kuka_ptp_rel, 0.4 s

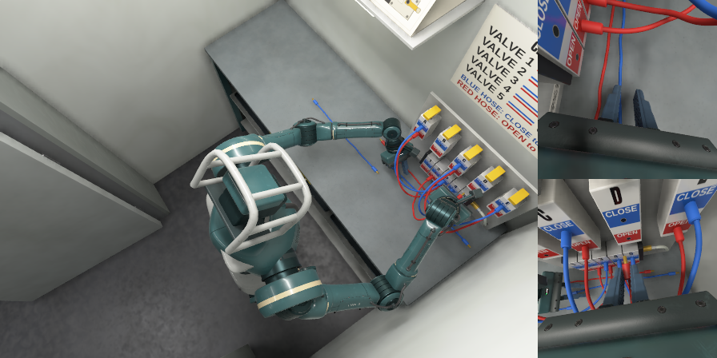R joints 57 15 -30 90 31 -92 17, 635 -126 247, 63 19 -75, 28 -96 0, 11. L joints 52 15 -42 60 70 -77 -57, 594 63 48, 9 -57 -82, -99 -15 0, 21. Torso joints 443. Base. Camera 104 -274 1393, 1 36 -93, 93 -34 -12

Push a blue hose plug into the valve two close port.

R: PTP_REL {A1 4.42, A2 -2.69, A3 -1.15, A4 -11.59, A5 0.17, A6 1.10, A7 -2.71}
R: GRIP(0.5)
